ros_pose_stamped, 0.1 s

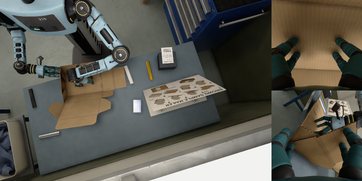R 305 -34 87, 8 95 -31, 37 26 89, 108, tips 19 -62 131, 19 62 131, -19 61 132, -19 -62 131. L 362 123 17, 0 0 -100, -19 98 0, 76, tips 19 46 131, 19 -46 131, -19 -47 131, -19 45 131. Base. Camera 570 475 1110, -13 0 -99, 2 100 0
right_pose: {position: {x: 0.3048, y: -0.0343, z: 0.0872}, orientation: {x: -0.173, y: -0.789, z: -0.584, w: 0.079}}
right_gripper: {position: 0.1078}
right_thumb: {thumb_x: 0.0189, thumb_y: -0.0619, thumb_z: 0.1311}
right_index: {index_x: 0.0186, index_y: 0.0621, index_z: 0.1307}
right_middle: {middle_x: -0.0186, middle_y: 0.0606, middle_z: 0.1315}
right_ring: {ring_x: -0.0186, ring_y: -0.0619, ring_z: 0.1312}
left_pose: {position: {x: 0.3624, y: 0.1228, z: 0.0168}, orientation: {x: 0.096, y: -0.995, z: -0.002, w: 0.001}}
left_gripper: {position: 0.0757}
left_thumb: {thumb_x: 0.0187, thumb_y: 0.0457, thumb_z: 0.1308}
left_index: {index_x: 0.0186, index_y: -0.0462, index_z: 0.1310}
left_middle: {middle_x: -0.0186, middle_y: -0.0467, middle_z: 0.1312}
left_ring: {ring_x: -0.0186, ring_y: 0.0453, ring_z: 0.1315}
base: {forward: 0.0000, left: 0.0000, turn_left: 0.000}

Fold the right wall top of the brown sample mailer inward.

right_pose: {position: {x: 0.3040, y: -0.0319, z: 0.0857}, orientation: {x: -0.204, y: -0.794, z: -0.571, w: 0.043}}
right_gripper: {position: 0.1061}
right_thumb: {thumb_x: 0.0189, thumb_y: -0.0617, thumb_z: 0.1305}
right_index: {index_x: 0.0186, index_y: 0.0611, index_z: 0.1311}
right_middle: {middle_x: -0.0186, middle_y: 0.0615, middle_z: 0.1313}
right_ring: {ring_x: -0.0186, ring_y: -0.0607, ring_z: 0.1311}
left_pose: {position: {x: 0.3624, y: 0.1240, z: 0.0097}, orientation: {x: 0.096, y: -0.995, z: 0.000, w: 0.007}}
left_gripper: {position: 0.0762}
left_thumb: {thumb_x: 0.0187, thumb_y: 0.0455, thumb_z: 0.1308}
left_index: {index_x: 0.0186, index_y: -0.0468, index_z: 0.1310}
left_middle: {middle_x: -0.0186, middle_y: -0.0521, middle_z: 0.1310}
left_ring: {ring_x: -0.0186, ring_y: 0.0501, ring_z: 0.1318}
